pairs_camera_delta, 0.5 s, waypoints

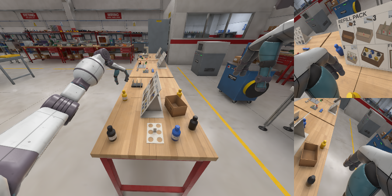R 361 -73 348, 0 84 54, 30 -51 80, 119, tips 21 -14 152, 30 130 154, 6 130 155. L -222 -150 872, 1 85 53, -71 37 -59, 71, tips 22 -12 153, 30 -102 154, 6 -103 154. Base. Head 17 33. Camera 1416, 0 -84 -54

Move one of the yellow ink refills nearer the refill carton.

R: position x=+0 y=+0 z=+0 rotation rx=+0.0 ry=-0.1 rz=+0.1 | L: position x=-2 y=+33 z=+51 rotation rx=+0.7 ry=+1.0 rz=+1.2 grip=-11 thumb thumb_x=+0 thumb_y=-8 thumb_z=+0 index index_x=+0 index_y=+5 index_z=+0 middle middle_x=+0 middle_y=+5 middle_z=+0
